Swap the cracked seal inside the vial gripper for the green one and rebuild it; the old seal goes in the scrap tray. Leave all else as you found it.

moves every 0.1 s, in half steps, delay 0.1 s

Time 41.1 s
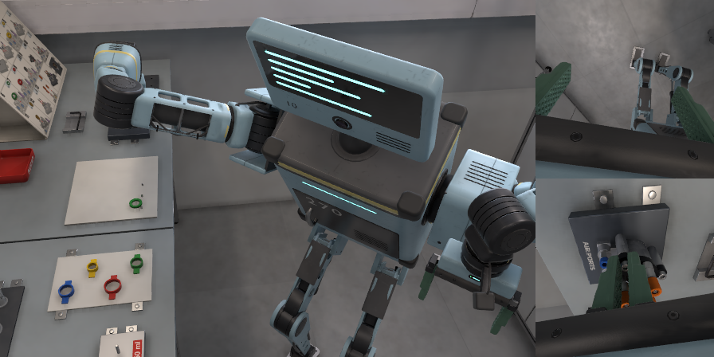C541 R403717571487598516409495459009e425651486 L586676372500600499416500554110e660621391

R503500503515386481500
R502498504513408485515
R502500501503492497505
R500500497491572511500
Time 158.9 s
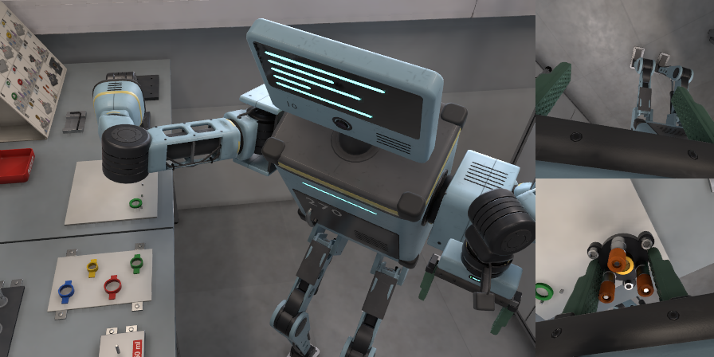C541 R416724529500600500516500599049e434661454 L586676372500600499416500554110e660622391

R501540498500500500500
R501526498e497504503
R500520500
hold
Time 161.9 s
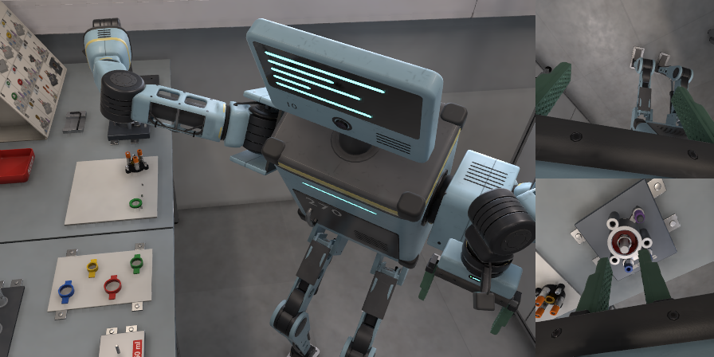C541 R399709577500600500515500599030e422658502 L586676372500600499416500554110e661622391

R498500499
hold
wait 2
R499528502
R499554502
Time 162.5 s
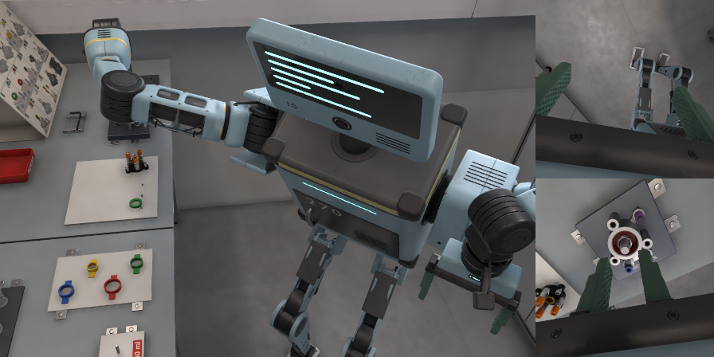C541 R399710577500600500515500599030e422658502 L586676372500600499416500554110e660622391

R499550502
R500532500
R503514500
hold
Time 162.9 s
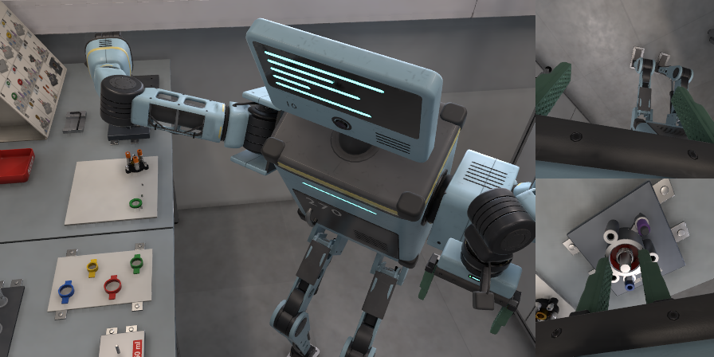C541 R399719577500600500515500599030e422661502 L586676372500600499416500554110e660622391

R500500500
R498500499500500500470
hold
R500500500
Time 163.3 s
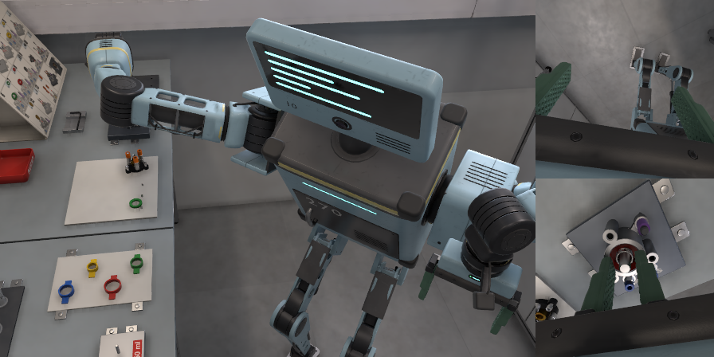C541 R399719577500600500515500599016e422661502 L586676372500600499416500554110e660622391

hold
R500498500
R500482500
R500460500
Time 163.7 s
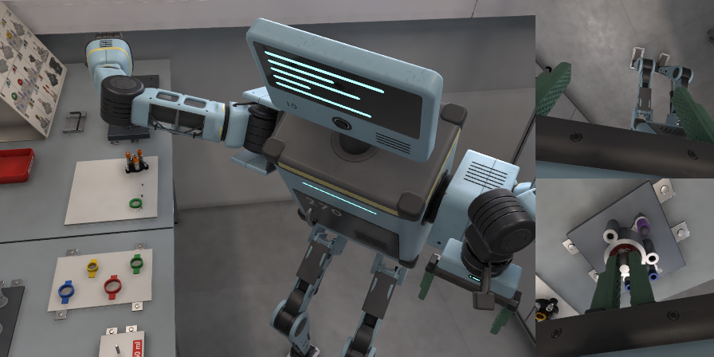C541 R399719577500600500516500599011e422661502 L586676372500600499416500554110e660622391

R500440500
R500434500
R500458500
R500486500
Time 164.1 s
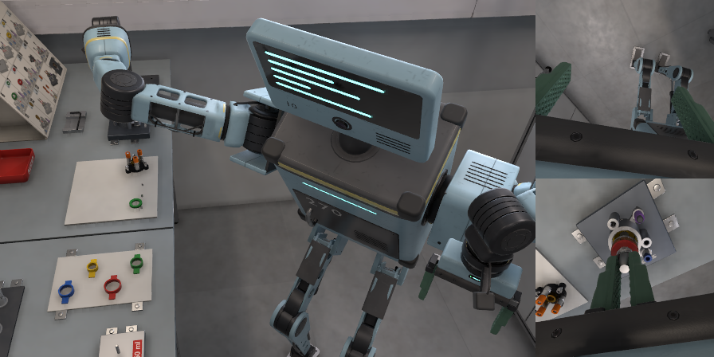C541 R399707577500600500515500599011e423658503 L586676372500600499416500554110e660622391

hold
hold
R502502457
R501504410e504488410
R500504383
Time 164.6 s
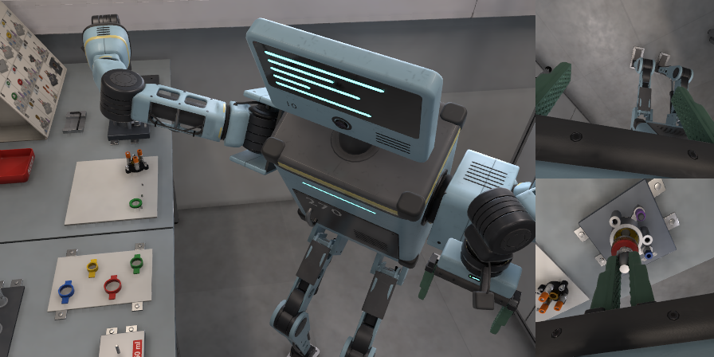C541 R399706574500600500516500599011e423657500 L586676373500600499416501554110e660622391

R502504378
R504506376
R504506376
R502504375
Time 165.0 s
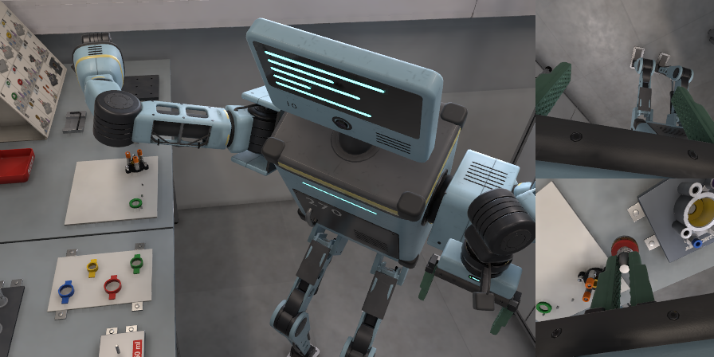C541 R398707548500600500515500599011e426656474 L586676372500600499416501554110e660621391

R502508378
R501524392
R501544413
R502562450
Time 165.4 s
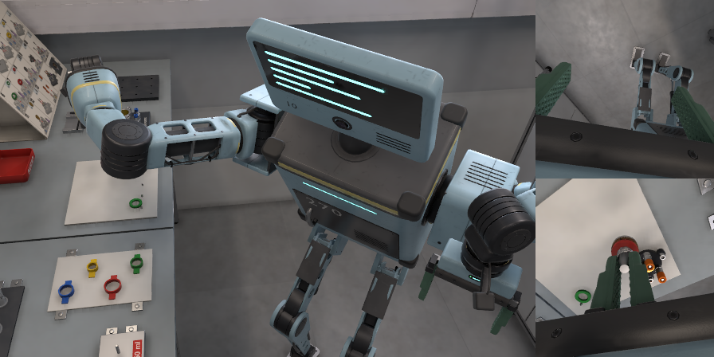C541 R398710522500600500515500599011e435660453 L586676372500600499416501554110e660621391

R501572480e507532482
R500558497e500522497 Le500500500
R500534500e498516499
R500514500500500500500e499504502
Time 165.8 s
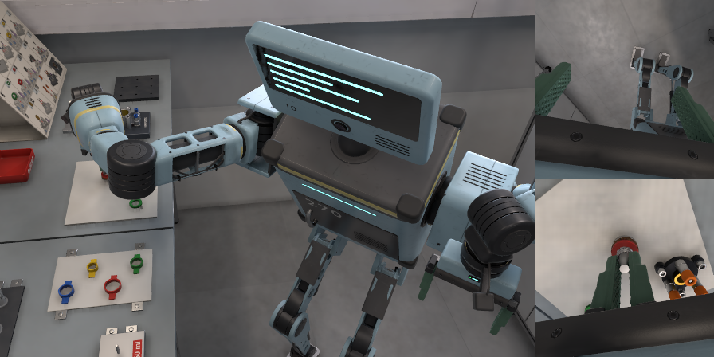C541 R398723515500600500516500599011e438667448 L586676372500600499416500554110e660622391

hold
hold
hold
R499504502501500498533
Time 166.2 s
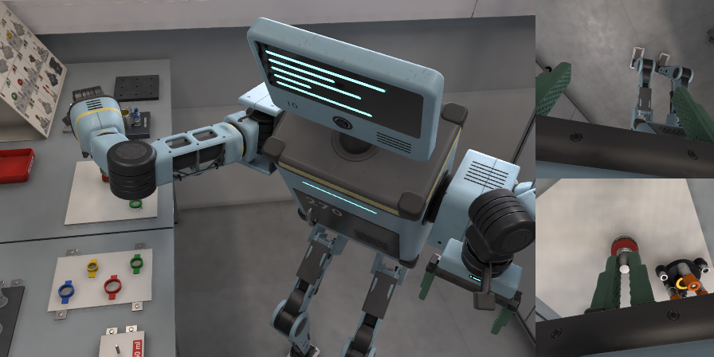C541 R398725515500600500516500599011e437667448 L586676372500600499416500554110e660621391

hold
hold
R500500500
hold
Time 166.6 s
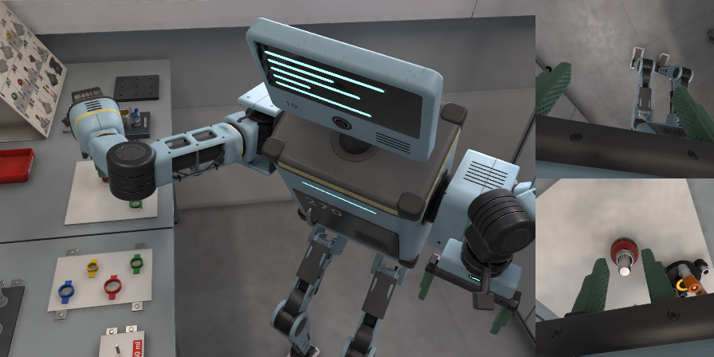C541 R398725515500600500516500599043e437667448 L586676372500600499416500554110e660621391

hold
R500502500
R500508500
R500516500
R500520500
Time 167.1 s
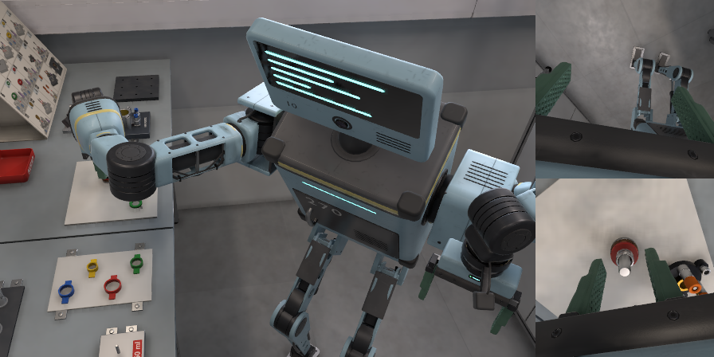C541 R398726515500600500516500599044e437668448 L586676372500600499416500554110e660621391

R500520500
R500512500
hold
hold
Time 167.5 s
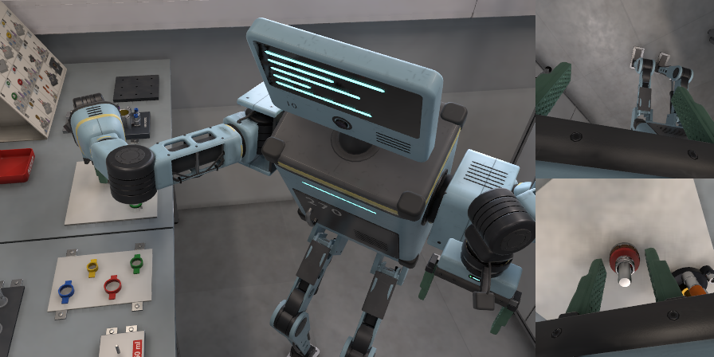C541 R398730515500600500516500599044e437670448 L586676372500600499416500554110e660621391

R500500500500500500460
R500500500500500500460
R500500500500500500460
hold
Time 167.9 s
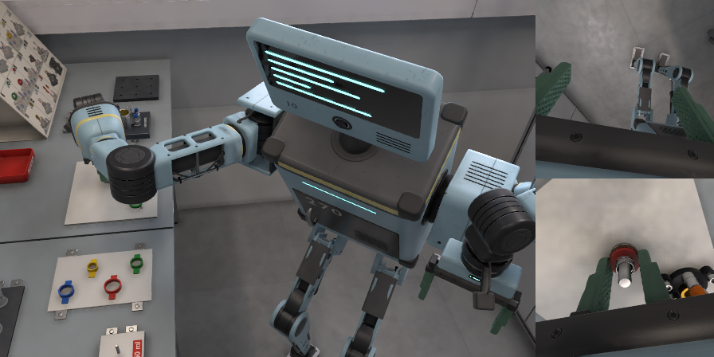C541 R398730515500600500516500599029e437670448 L586676372500600499416500554110e660621391

R500498500
R500482500
R500464500
R500446500
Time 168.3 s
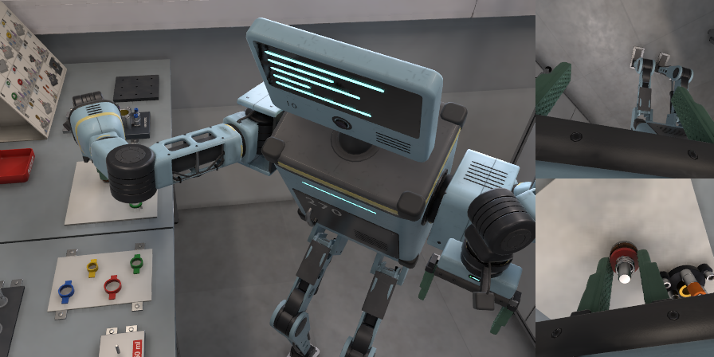C541 R398727515500600500516500599028e437669448 L586676372500600499416500554110e660621391

R498438499
R500458500
hold
R500500500
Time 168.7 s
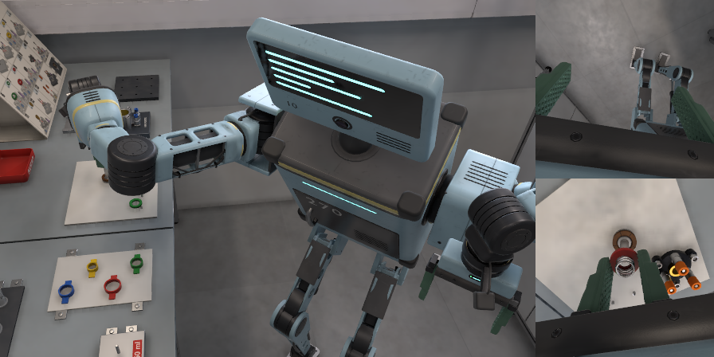C541 R398717515500600500516500599028e438664448 L586676372500600499416500554110e660621391

hold
R500500500
R495502506
R490502515
R482504524
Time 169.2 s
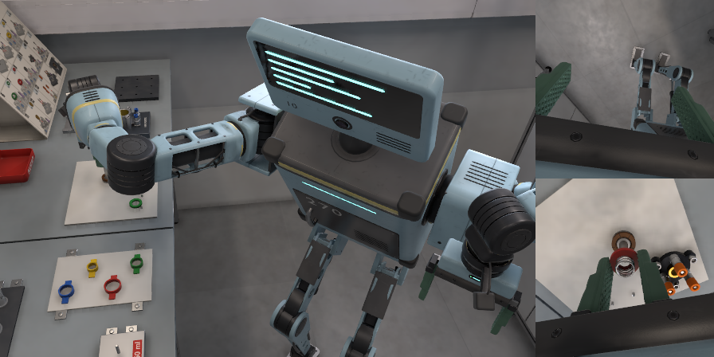C541 R397718516500600500516500599028e437664448 L586676372500600499416500554110e660621391

R477504531499500502500
R476508532
R478512533
R479520532
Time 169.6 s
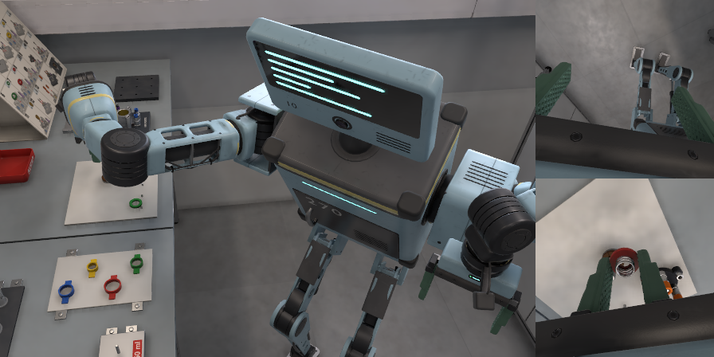C541 R393719523500600500516500599028e433664455 L586676372500600499416500554110e661621391

R481530526
R488538518
R494542511
R496538505
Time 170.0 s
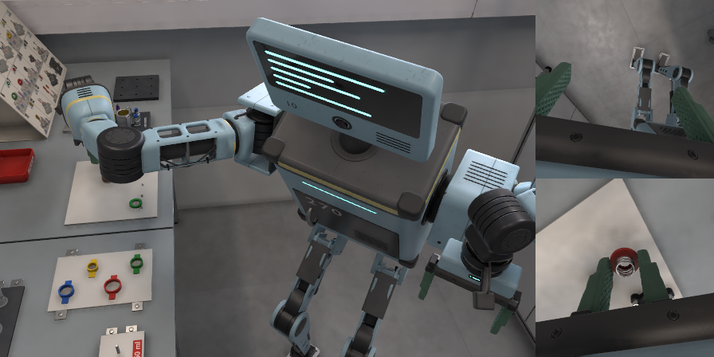C541 R390726528500600500516500599028e430667460 L586676372500600499416500554110e661621391

R499532502
R500524500
R502518501
hold
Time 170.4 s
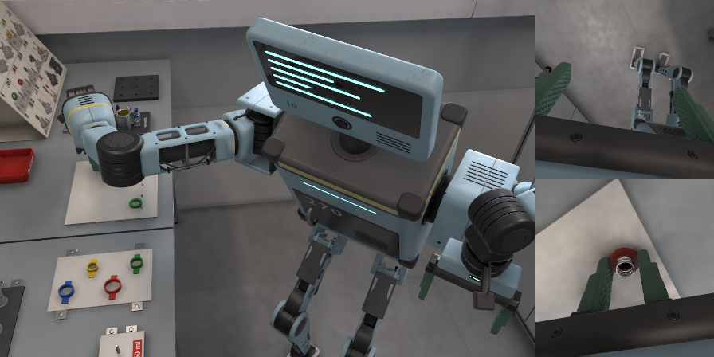C541 R389732528500600500516500599028e429671461 L586676372500600499416500554110e661621391

R501502498
hold
hold
R500502500500500500516
hold
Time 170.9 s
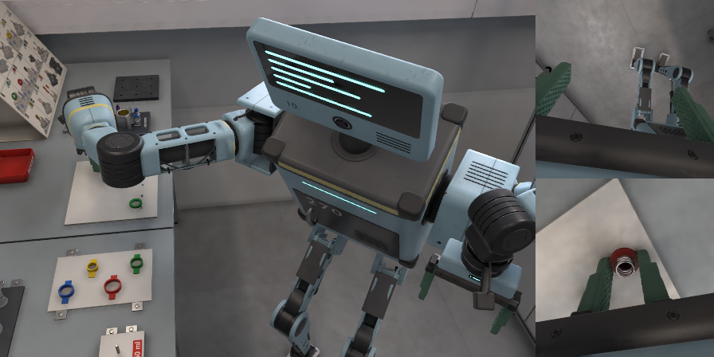C541 R389733528500600500516500599029e429671461 L586676372500600499416500554110e660621391

hold
hold
R500496500
R498474499
R498448499
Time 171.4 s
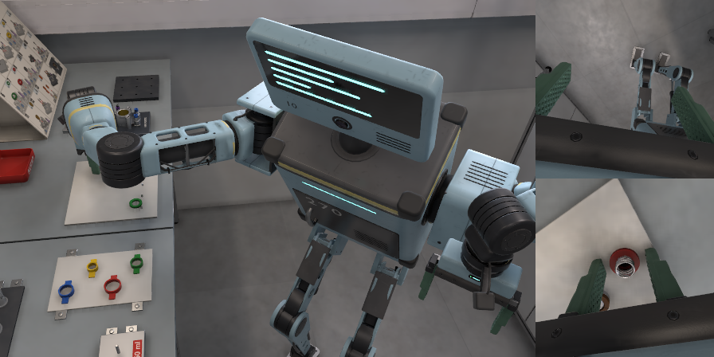C541 R389733528500600500516500599044e429671461 L586676372500600499416500554110e660621391

R500432497
R505432494500500503500
R519454474501500514500
R533478450503500528500
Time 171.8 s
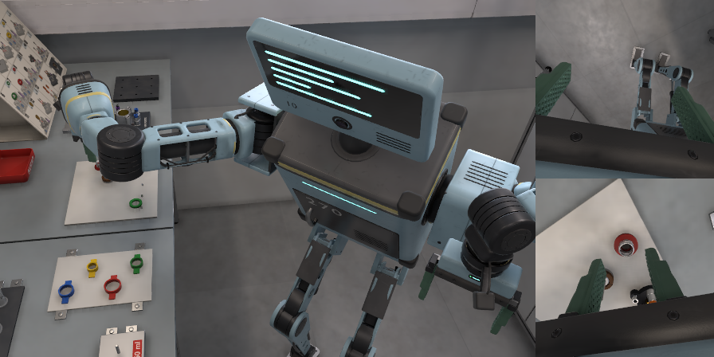C541 R390720528499600500516500599044e430665460 L586676372500600499416500554110e660621391

R541494441506500534500
R538502448506500531500
R523504469502500517500e537496458
Re513492487
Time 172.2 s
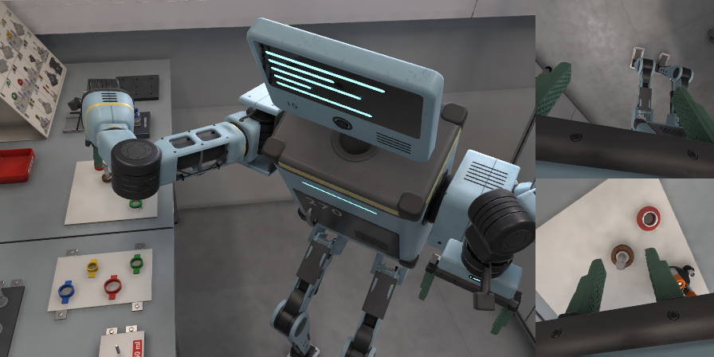C541 R397717516476597504516500599044e442664443 L586676372500600499416500554110e660621391

R499502502500500500500
hold
hold
hold
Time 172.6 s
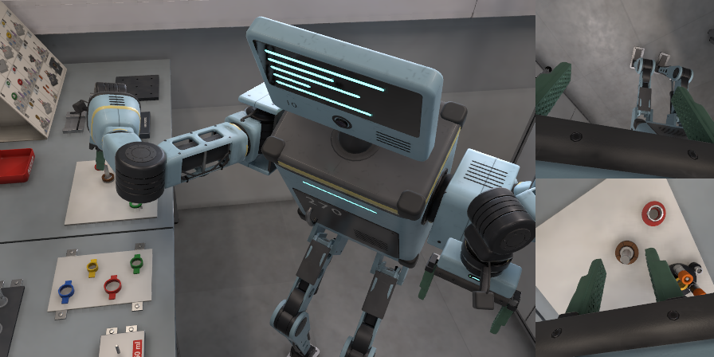C541 R398718515474597504516500599044e443663441 L586676372500600499416500554110e660621391

hold
R500526500
R500552500
R500556500
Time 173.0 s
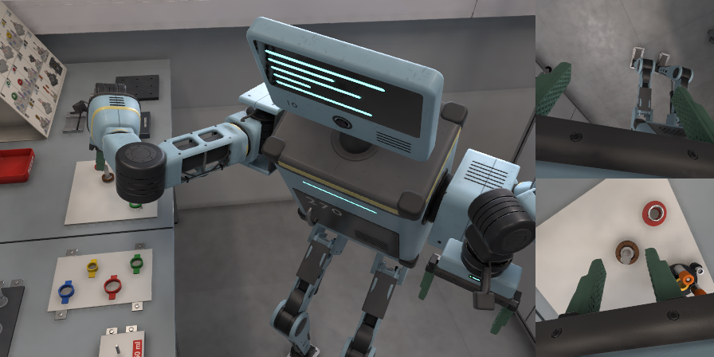C541 R398720515474597504516500599044e443664441 L586676372500600499416500554110e660621391

R500546500
R502532501
R502522501
R500512500
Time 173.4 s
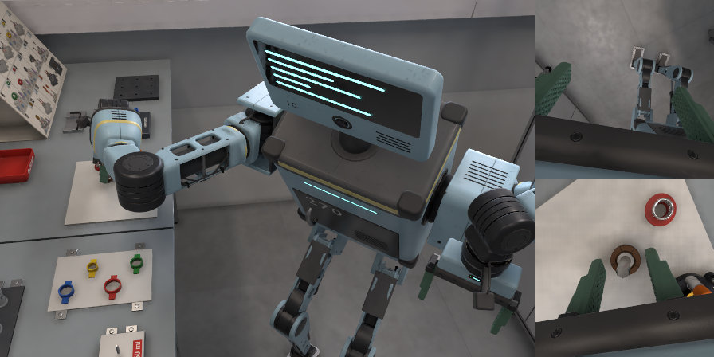C541 R398730515474597504516500599044e442669441 L586676372500600499416500554110e660621391

R500504500
hold
R500500500500500500460
R500500500500500500460
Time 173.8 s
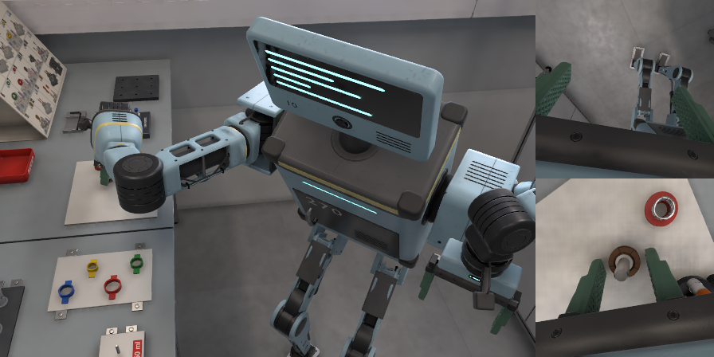C541 R398731515474597504516500599044e442670441 L586676372500600499416500554110e660621391

R500500500500500500460
hold
R500496500
R500476500
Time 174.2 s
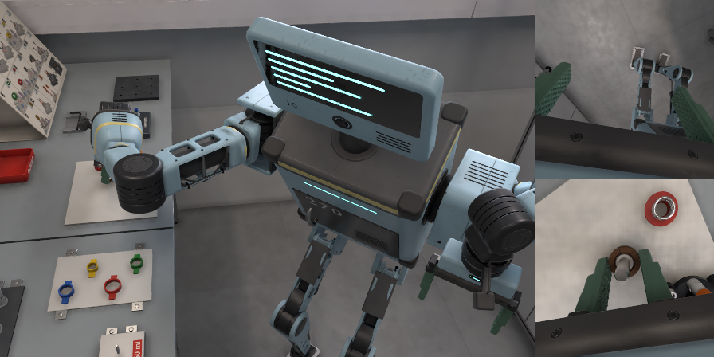C541 R398731515474597504516500599032e442670441 L586676372500600499416500554110e660621391

R498454499
R500434500
R500428500
R500452500
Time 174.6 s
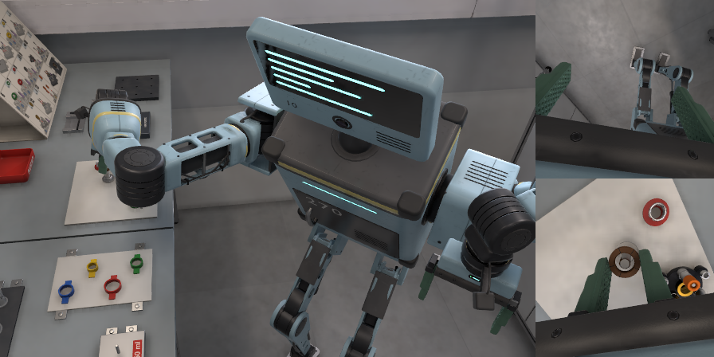C541 R398720515474597504516500599032e443665441 L586676372500600499416500554110e660621391

hold
hold
hold
R469496521
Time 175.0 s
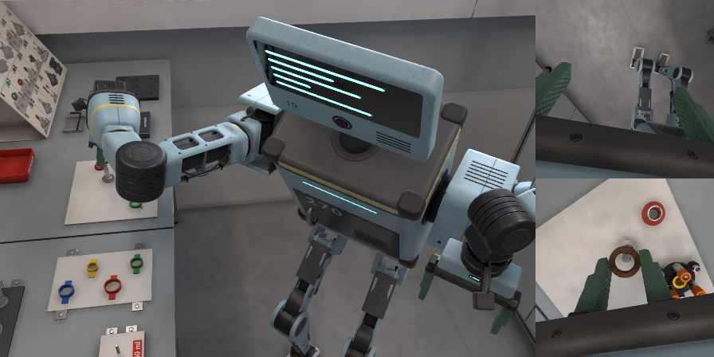C541 R398716515474597504516500599032e443662441 L586676372500600499416500554110e660621391

R435490545
R412490554
R400492550
R392492540501500506500
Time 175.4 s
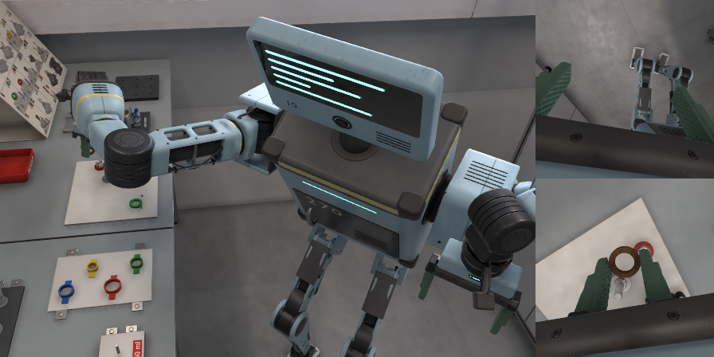C541 R384715525475597504516500599032e436662451 L586676372500600499416500554110e661621391

R388494532501500508500
R384500516501500511500
R381506500501500514500
R381508487503500515500
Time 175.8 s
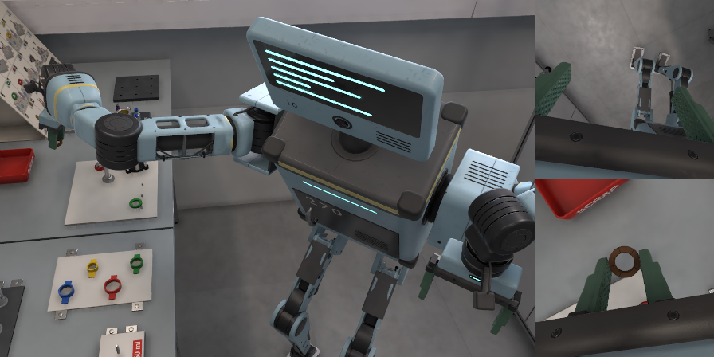C541 R359714531470595504516500599032e427664467 L586676372500600499416500554110e661621391

R384510477503500515500
R392516474501498514500
R398524476501498514500
R429546483501500511500
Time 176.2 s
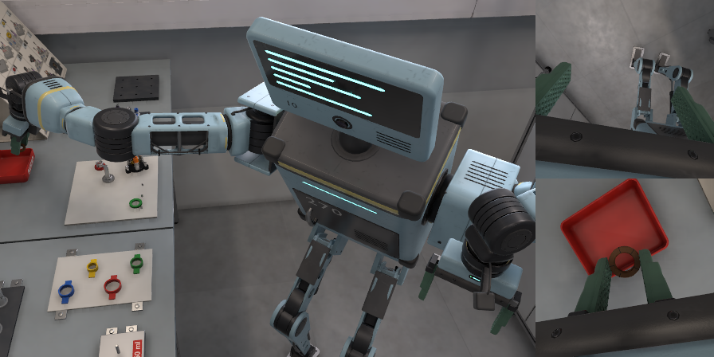C541 R335717527462592506515500599032e423668480 L586676372500600499416500554110e661621391

R462566489
R484564494
R495546496
R500532500
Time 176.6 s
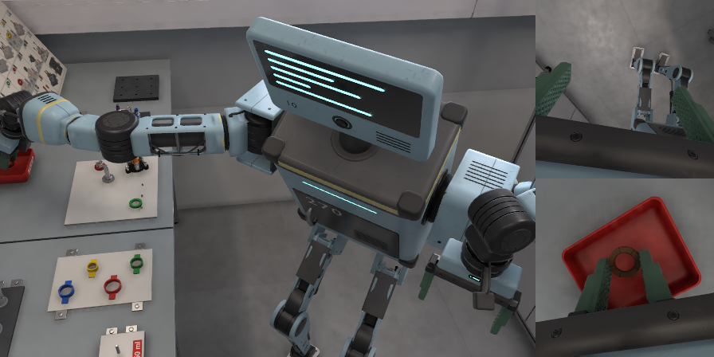C541 R328729525458591507516500599032e421677488 L586676372500600499416500554110e661621391

R502524501
R502516501
hold
hold
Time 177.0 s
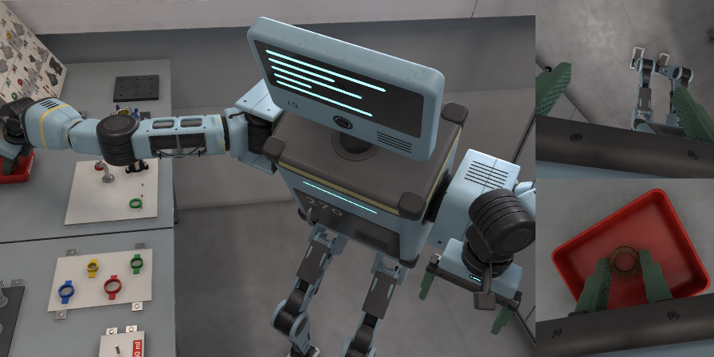C541 R328732525457590507515500599032e421679488 L586676372500600499416500554110e660621391

R500504500
R500500500500500497514
R500498500498500499512
R500498500500500500500
hold
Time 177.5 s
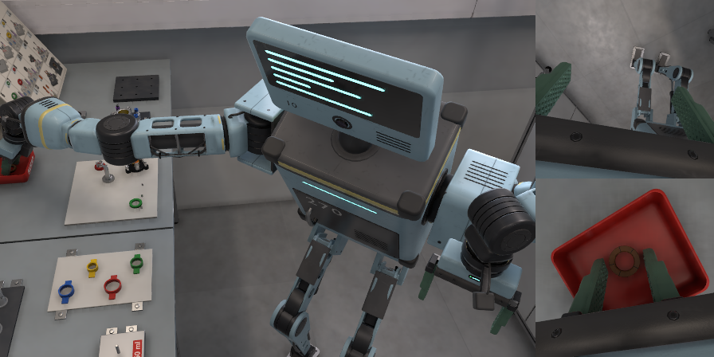C541 R328732525458591506516500599044e421679489 L586676372500600499416500554110e660621391

R500494500
R500468500
R503438500
R519424502500500497500
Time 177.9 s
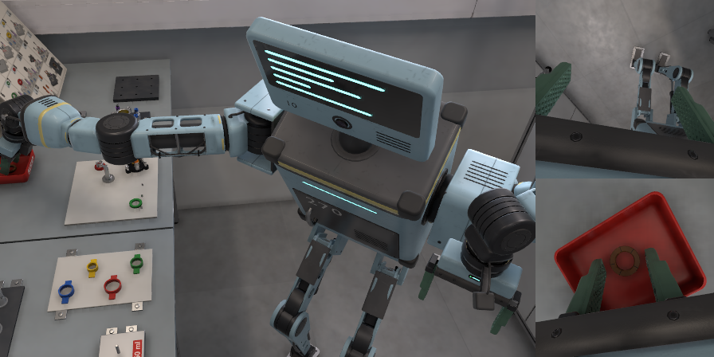C541 R328729525458591507516500599044e421677488 L586676372500600499416500554110e660621391

R541430510498500496500
R568454515498500493500
R590478520500500490500
R604490521500500487500
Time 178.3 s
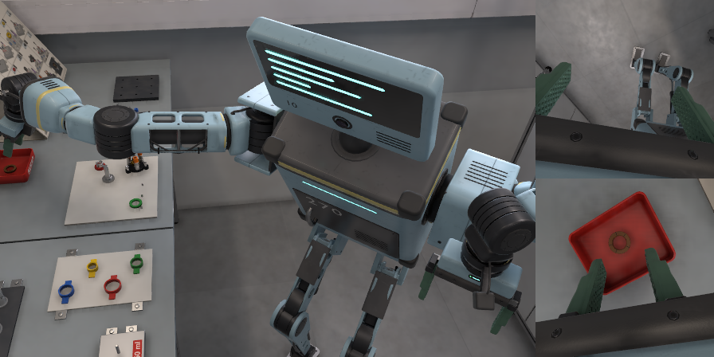C541 R336716527461592505515501599044e423668480 L586676372500600499416501554110e660621391

R614492522499500486500
R618494511499500486500
R618498496499500486500
R618502476500496484500
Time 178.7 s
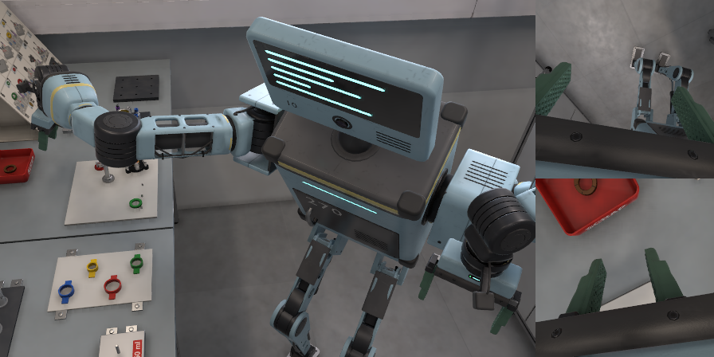C541 R360713530469595505515500599044e427663467 L586676372500600499416501554110e660621391

R615504460500492482505
R610506448500488482500
R604510440500484482497
R598512431500484482500
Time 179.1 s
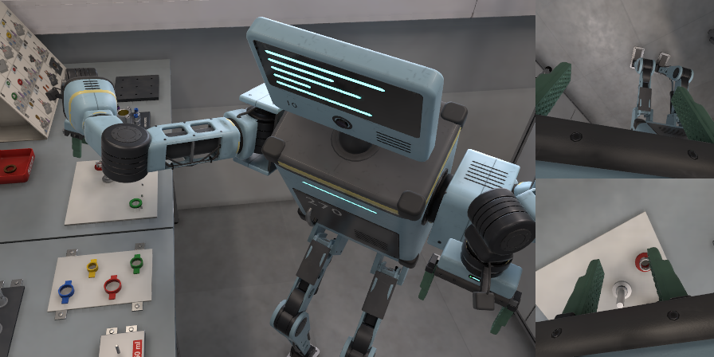C541 R384714522479598502510500600049e435661453 L586676372500600499416501554110e660621391

R595512425500484482500
R590512422501484483500
R590514419501484483500
R585512425501486483500
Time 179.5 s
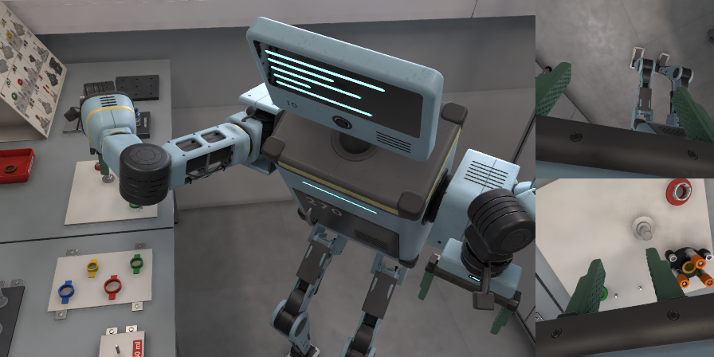C541 R404716506490599500498499600046e448662437 L586676372500600499416501554110e660621391

R579512433500488484500
R554510454500492490500
R522504479499496494500
R503502497
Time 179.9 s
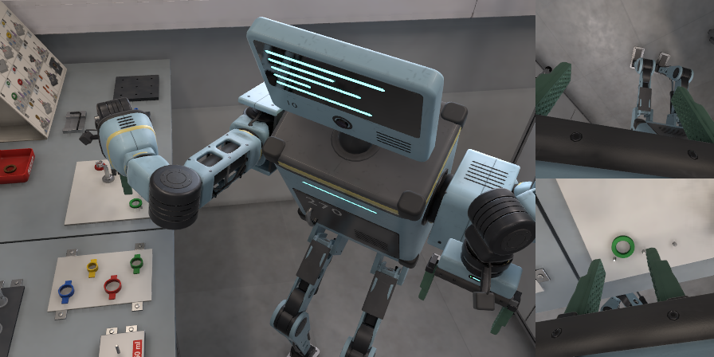C541 R420718491499600500489499599046e463665425 L586676372500600499416500554110e660621391

R499502502
hold
R499520502500498500500e498506499
R497550503500496500500e494520501
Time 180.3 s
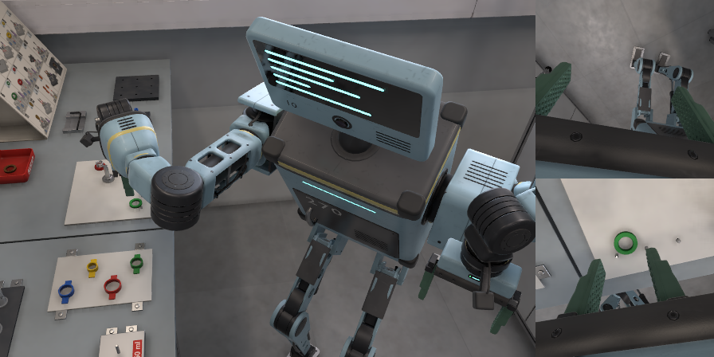C541 R420718491500600500488500599046e463665425 L586676372500600499416500554110e660621391

R497562503500496500500
R499558502
R500544500
R500528500
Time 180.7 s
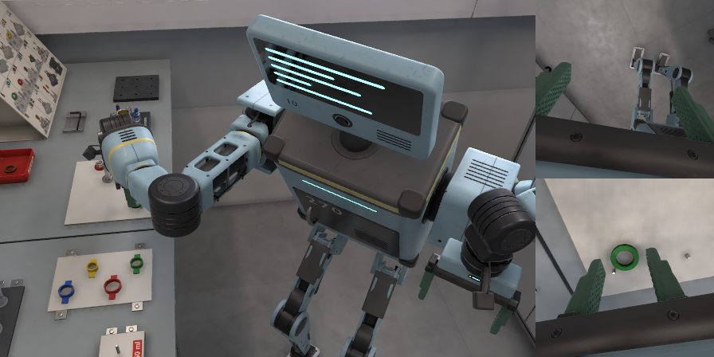C541 R420730491500600500486500599046e462671426 L585676372500600499416500554110e660621391

R500516500
R500506500
hold
R500504500501500498460
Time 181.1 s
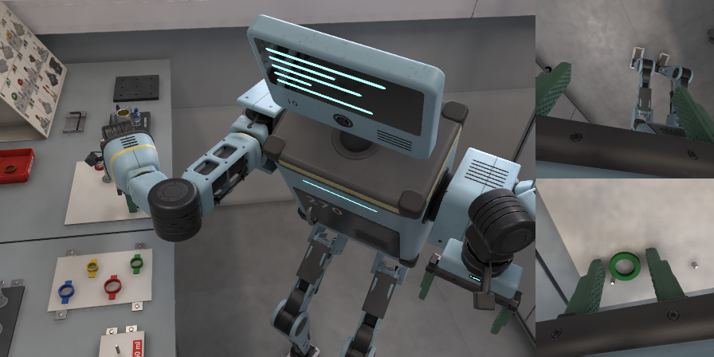C541 R420733491500600499486500599046e462673426 L586676372500600499416500554110e661621391

R500504500501500498460
R502504501501500498460
R502504501500500500490
R502504501500500500490
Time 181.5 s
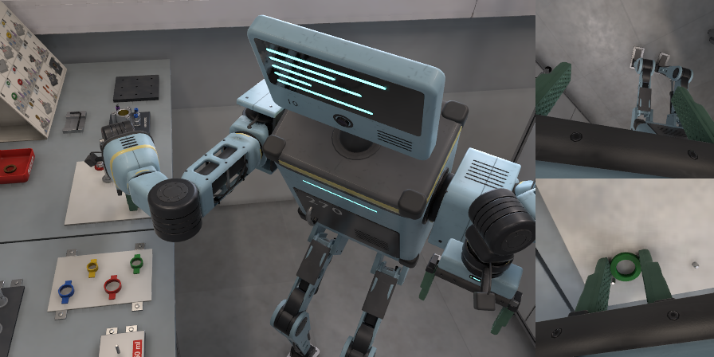C541 R420733491500600500486500599031e462673426 L586676372500600499416500554110e661621391

R502488501501500498490
R499466502501500498500
R498440499
R500424500
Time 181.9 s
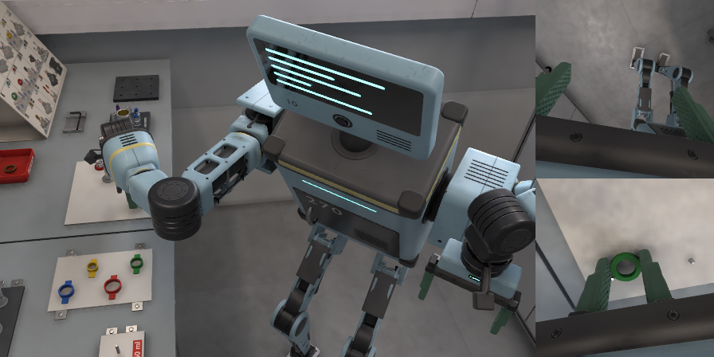C541 R420730491500600500486500599031e462671426 L586676372500600499416500554110e660621391

R500442500
R500476500
hold
hold
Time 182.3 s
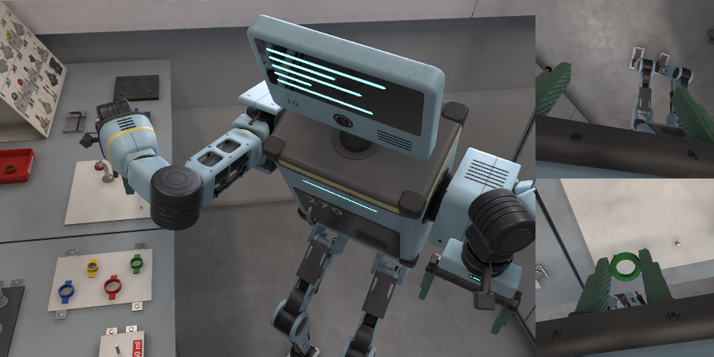C541 R420718491500600500486500599031e462665426 L586676372500600499416500554110e661621391

R470500527500510500500
R441500555500520500500e429496545
R425502576500526500500e413494565
R420500582500530503500e415500572
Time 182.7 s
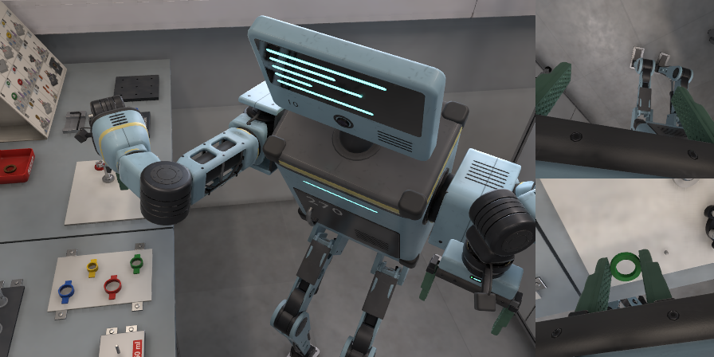C541 R414718497501600500493500600031e455665431 L586677372500600499416500554110e661621391

R424498577500528503500e424498577
R435500566502524501500 Le498498499
R460500539500514503500
R487502513
